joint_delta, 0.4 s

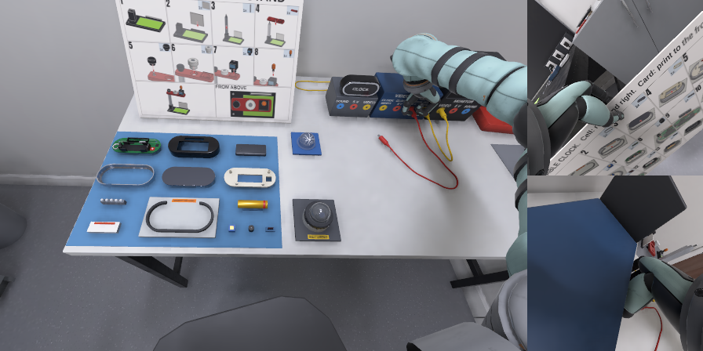R joints 77 72 -77 59 102 -112 153, 547 -572 831, -2 0 -100, -33 -94 1, 0, tips 13 30 89, 16 47 91, 5 38 53. L joints -62 12 52 105 60 -49 48, -128 631 731, 0 -1 -100, -1 -100 1, 0, tips 12 -38 103, 17 -48 105, 3 -47 105. Torso joints 172. Base. Head -14 46. Camera 176 -20 1273, 51 -17 -84, -24 -97 5

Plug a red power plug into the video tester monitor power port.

R505476503454489507474500t504514493i503485491m500500500 L499499501505497496505500t502476486i500519490m501508496 B500500500
